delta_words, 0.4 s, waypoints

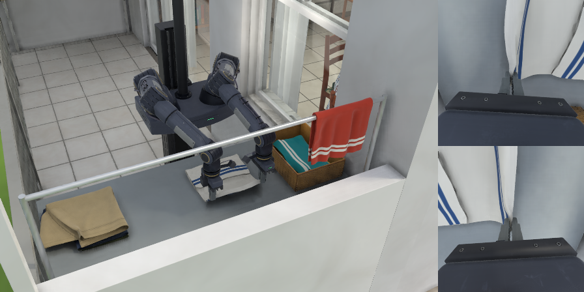R -32 1274 1342, 1 100 -1, 43 -1 -90, 4. L 178 1273 1441, 0 100 -2, -44 2 90, 4. Base. Camera 2143, 0 60 80, 100 0 0

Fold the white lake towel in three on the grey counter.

R left 14 up 29 away 29 tipnear 3 tipright 2 close 4 L left 14 up 29 away 29 tipnear 3 tipright 1 close 2 B500500500
